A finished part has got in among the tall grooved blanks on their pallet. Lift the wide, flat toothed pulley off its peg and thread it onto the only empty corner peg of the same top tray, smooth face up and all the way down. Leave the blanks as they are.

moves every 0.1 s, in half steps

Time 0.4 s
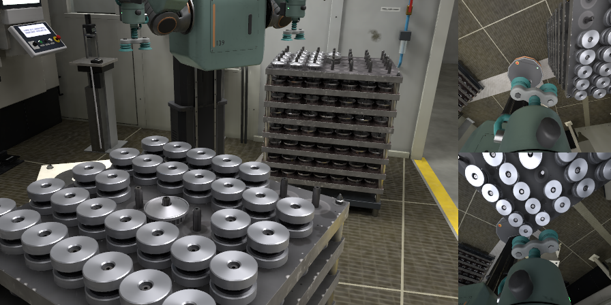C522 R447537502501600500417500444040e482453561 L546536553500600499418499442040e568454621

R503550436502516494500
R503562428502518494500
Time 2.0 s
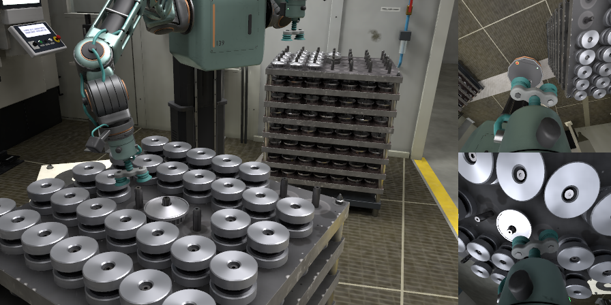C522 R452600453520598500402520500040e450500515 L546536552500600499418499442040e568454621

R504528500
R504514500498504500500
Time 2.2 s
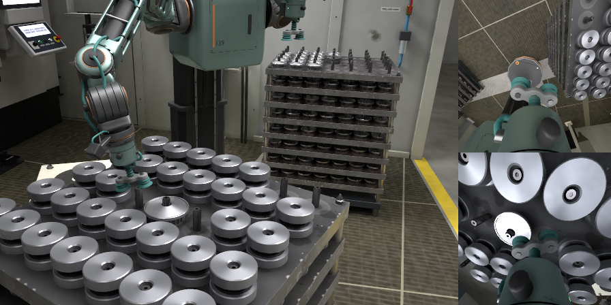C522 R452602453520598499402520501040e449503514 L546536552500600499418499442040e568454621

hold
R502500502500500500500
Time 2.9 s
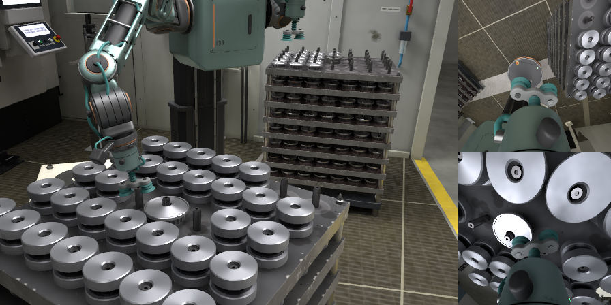C522 R453605453521598499402521502040e450505514 L546536553500600499418499442040e568454621

R510538498
R510534498
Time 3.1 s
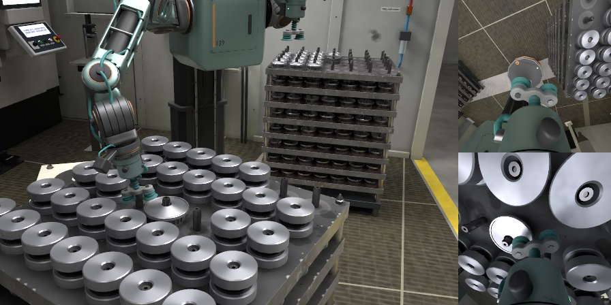C522 R455610453520598499402520502000e450509513 L546536552500600499418499442040e568454621

R506526500
R504518500
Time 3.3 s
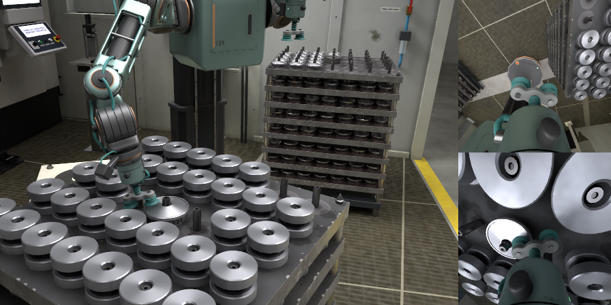C522 R455612453520598499402520502000e451511513 L546536552500600499418499442040e568454621

R504514500
R502510502
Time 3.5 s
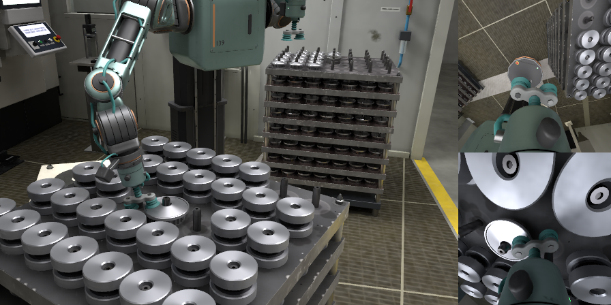C522 R455614453521598499402521502000e450512513 L546536553500600499418499442040e568454621

hold
hold
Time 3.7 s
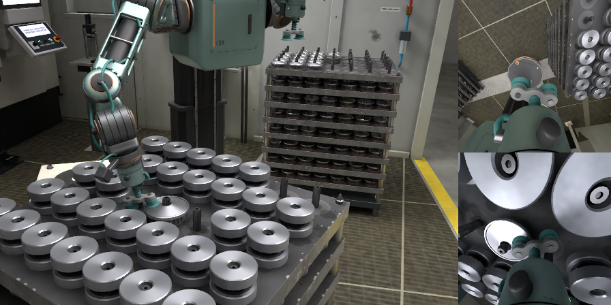C522 R455614453522598499402522502000e450513513 L546536553500600499418499442040e568454621

R502500500
R500492500
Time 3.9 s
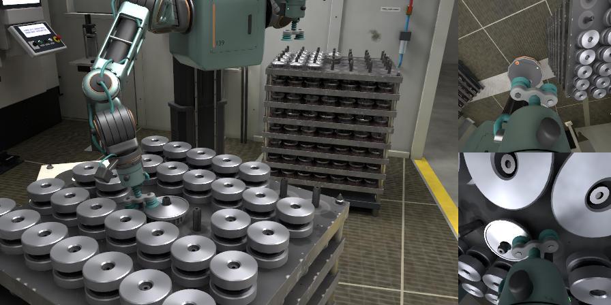C522 R455614453522597499403522502000e450513513 L546536553500600499418499442040e568454621

R500480500
R502468500
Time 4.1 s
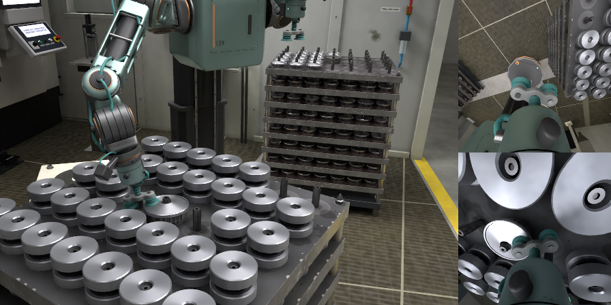C522 R455612453522598499402522502000e450511513 L546536552500600499418499442040e568454621

R502456500
R502444500e514466506
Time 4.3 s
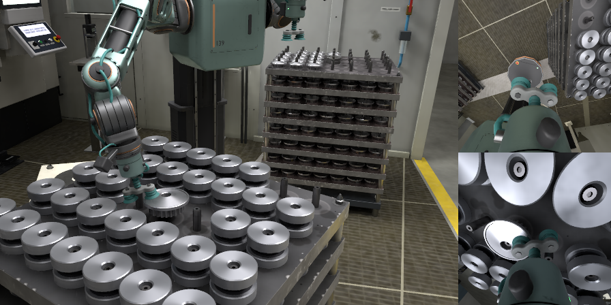C522 R456607453522598499402522502000e450508513 L546536552500600499418499442040e568454621

R500440500e514462508
R500444500e506458510
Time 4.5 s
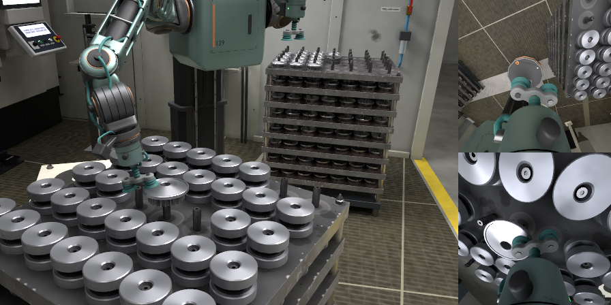C522 R456600452522598499403522502000e451504514 L546536552500600499418499442040e568454621

R500454500e504468508
R500468502
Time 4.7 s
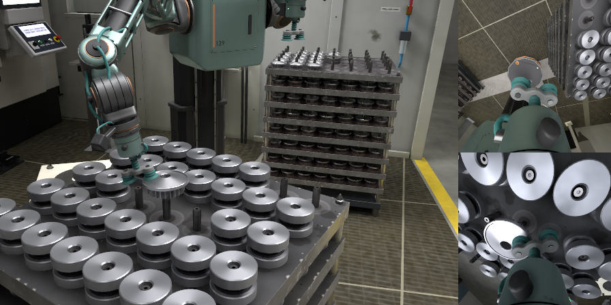C522 R456597452522598499403522502000e451500515 L546536552500600499418499442040e568454621

R500482500
R500492500
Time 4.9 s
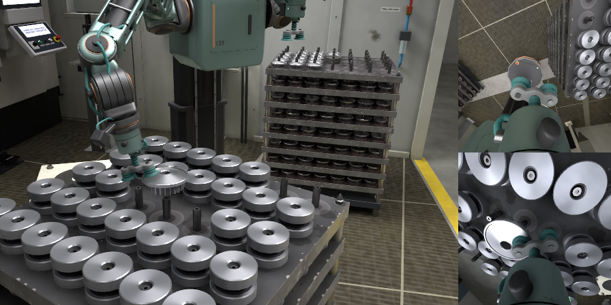C522 R456595452522598499402522502000e451499516 L546536552500600499418499442040e568454621

hold
hold
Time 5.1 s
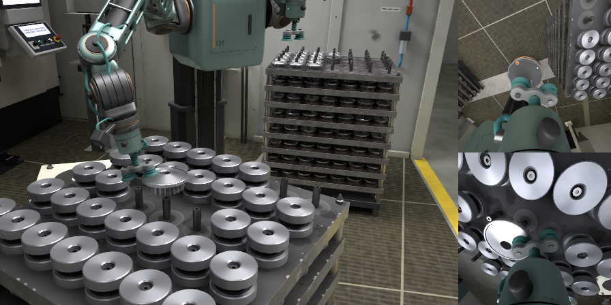C522 R456595452522598499402522502000e451499516 L546536552500600499418499442040e568454621

R518492506500500506500
R538486509
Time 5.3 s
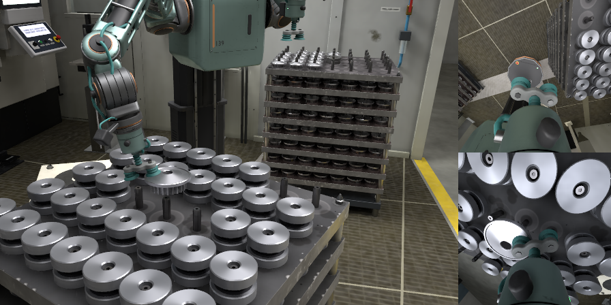C522 R457595453522598499402522502000e452498516 L546536552500600499418499442040e568454621

R564486513
R584488517502500504500
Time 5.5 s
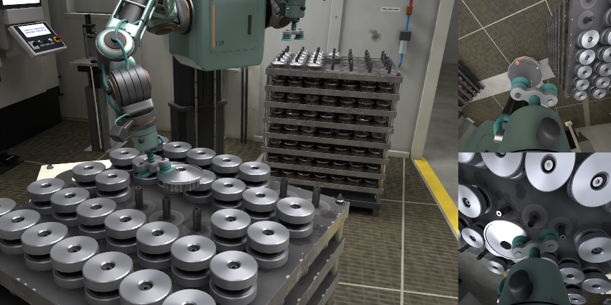C522 R466593454521598499402521502000e457496517 L546536552500600499418499442040e568454621

R592490520
R592490520502498504500
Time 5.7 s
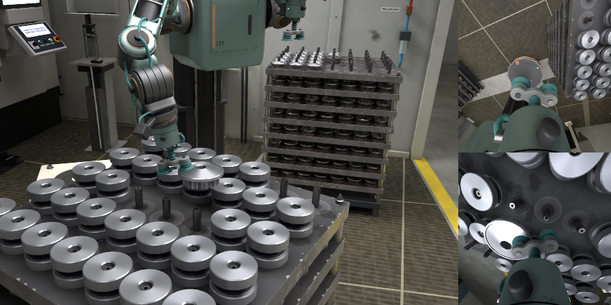C522 R477593457521598500402521502000e463494518 L546536552500600499418499442040e568454621

R592490520
R594492522502500504500
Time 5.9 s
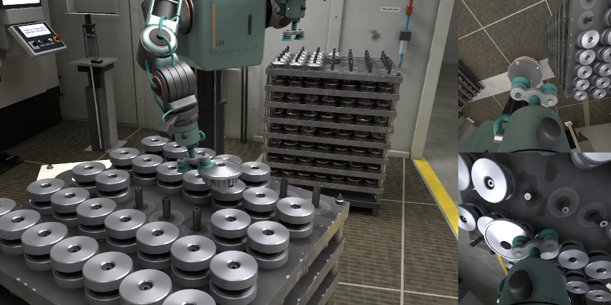C522 R487592459520598501402520502000e468494520 L546536552500600499418499442040e568454621

R594494520502500504500
R594496518
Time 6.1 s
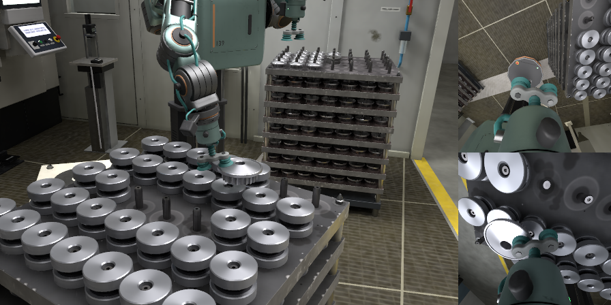C522 R498592461520598501402520502000e473494522 L546536552500600499418499442040e568454621

R594498516502500504500
R596502516
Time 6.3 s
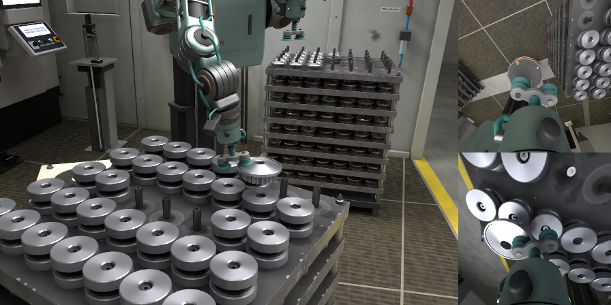C522 R508592463520598502402519503000e478495523 L546536552500600499418499442040e568454621

R594504516
R592504518502498504500
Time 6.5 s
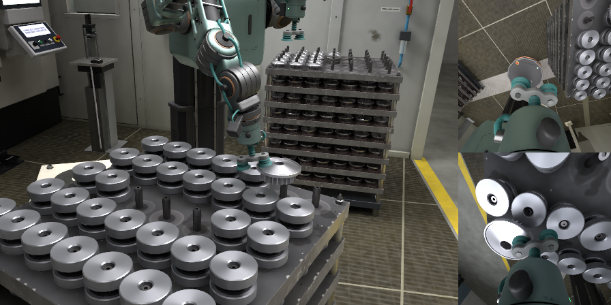C522 R519593464519598503402519503000e483497524 L546536552500600499418499442040e568454621

R588506518
R582508519
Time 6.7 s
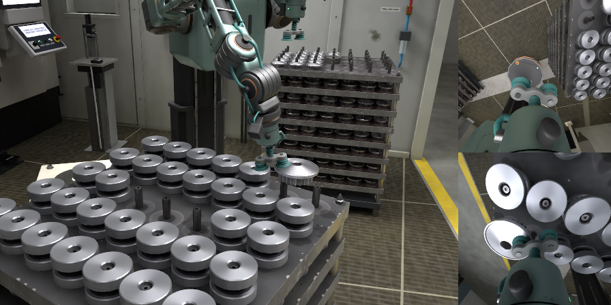C522 R529594466519598503402519502000e487501525 L546536552500600499418499442040e568454621

R568510515
R552512513502500502500
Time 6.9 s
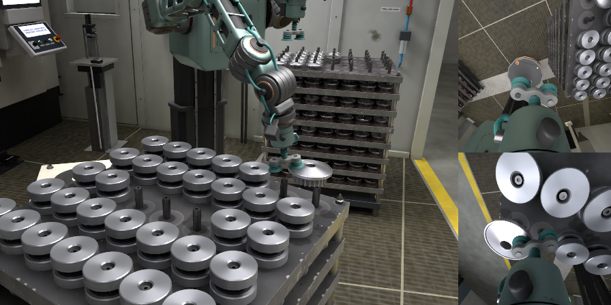C522 R536596468519598504402519502000e490504526 L546536552500600499418499442040e568454621

R532510509
R518506506
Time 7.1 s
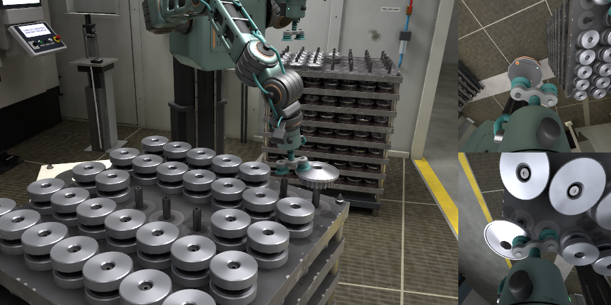C522 R539597469520598504402519503000e491507526 L546536552500600499418499442040e568454621

R506502502
R500498502
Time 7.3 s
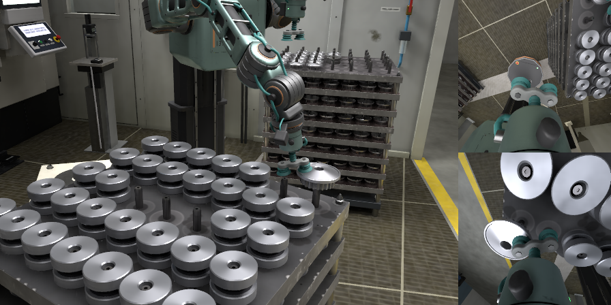C522 R540598469520598504402520503000e492508526 L546536552500600499418499442040e568454621

hold
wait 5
R498496502500500506500
